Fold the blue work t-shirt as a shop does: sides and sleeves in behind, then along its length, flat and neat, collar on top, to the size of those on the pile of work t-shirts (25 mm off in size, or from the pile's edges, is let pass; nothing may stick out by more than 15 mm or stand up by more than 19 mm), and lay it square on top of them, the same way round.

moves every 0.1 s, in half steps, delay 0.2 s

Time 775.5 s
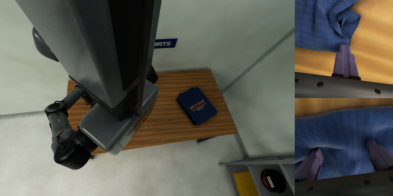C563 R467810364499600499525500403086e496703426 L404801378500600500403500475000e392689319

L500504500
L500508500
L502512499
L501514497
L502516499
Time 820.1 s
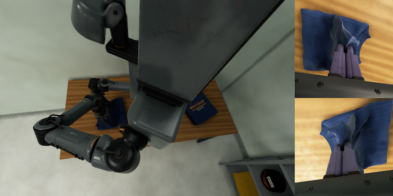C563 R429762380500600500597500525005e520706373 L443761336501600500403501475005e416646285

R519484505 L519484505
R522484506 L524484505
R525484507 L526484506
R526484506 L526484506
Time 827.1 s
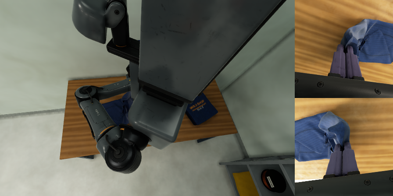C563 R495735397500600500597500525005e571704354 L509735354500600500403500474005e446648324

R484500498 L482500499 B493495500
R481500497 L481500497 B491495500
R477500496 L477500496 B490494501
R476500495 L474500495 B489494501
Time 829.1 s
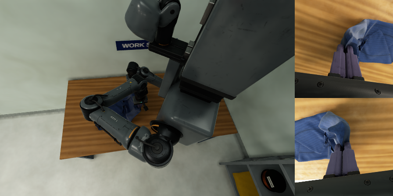C563 R495735396500600500597500525005e576710371 L509735353500600500403500475005e456643309

R481500497 L481500497 B492495501
R484500498 L484500498 B493496501
R487500499 L487500499 B494497500
R490500497 L488500498 B496497500
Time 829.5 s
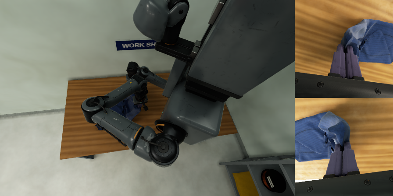C563 R495735397500600500597500525005e577710373 L509735353500600500403500475005e458643307

R493500499 L493500499 B497498500
hold
hold
hold
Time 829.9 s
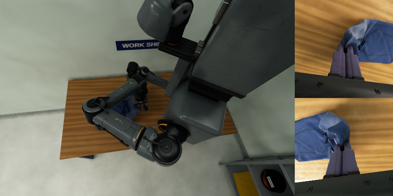C563 R495735396500600500597500525005e577710374 L509735353499600500403500475005e459642306

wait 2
L500500500
R500502500 L500502500
R504508500 L504508500e503494507
R510514503 L510514503e505492513
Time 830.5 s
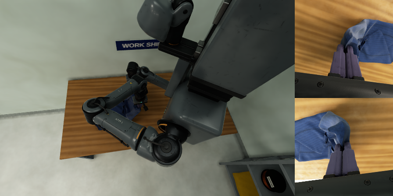C563 R495735396500600500597500525005e577710374 L509735353499600500403500475005e459643306

R512516504 L510516504e509494516
R512518504 L510516504e508498514
R512520504 L512518502e509506511
R514522503 L514522503e511514511
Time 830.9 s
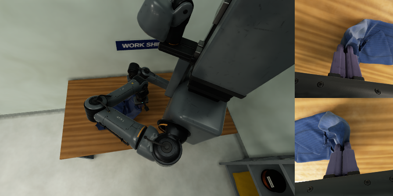C563 R497739397500600500597500525005e580710373 L511739354499600500403499475005e461641309

R515522505 L515524505
R515524505 L517524504
R517524504 L517524504
R519526505 L519526503
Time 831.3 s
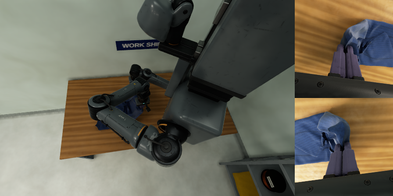C563 R500744398500600500597500525005e584710372 L514744355500600500403500475005e464645312

R520526507 L521526504
R522526506 L520526507e515530505
R521526504 L522526506
R523528504 L524526505
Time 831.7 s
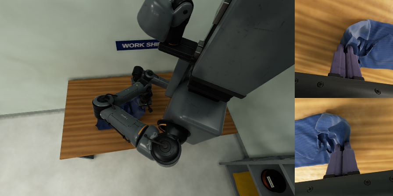C563 R504750399500600500597500525005e589709371 L518750356500600500403500475005e467650314

R523528508 L522526506
R525528507 L522528506
R524528505 L525528507
R526528506 L526528506
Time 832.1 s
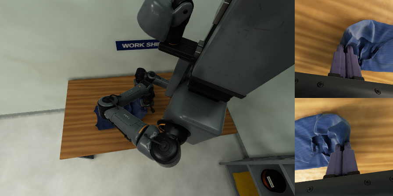C563 R510756401500600500597500525005e594708369 L523756357499600500403499475005e471656316

R526526506 L526526506e522534502
R525526507 L526526506e523546493
R525528507 L526526506e525546492
R526528506 L524526505
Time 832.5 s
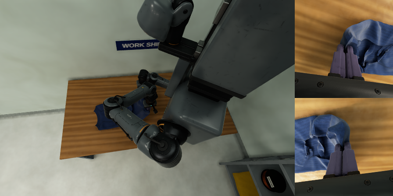C563 R515762402500600500597500525005e599707368 L529762359500600500403500475005e477663317

R526526505 L525526507
R524526505 L525526507e525530498
R523526508 L524526505e525536492
R522524506 L521526504e524530495
